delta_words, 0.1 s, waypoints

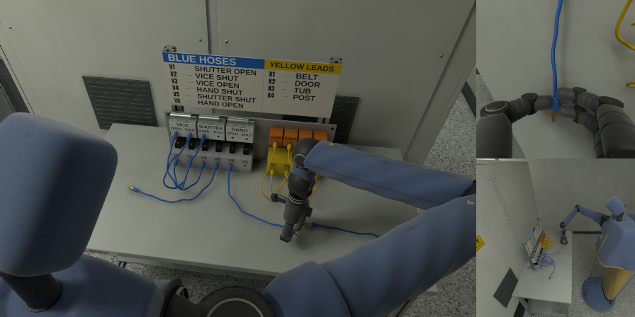R 183 1037 693, 0 100 1, 49 -1 87, 5, tips 0 -15 157, 15 9 161, -15 14 160. Base. Camera 1073, 0 71 71, 100 0 0

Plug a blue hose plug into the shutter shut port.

R left 43 up 65 away 47 ccw 12 close 5t500517491i500483490m500485492 B500500500
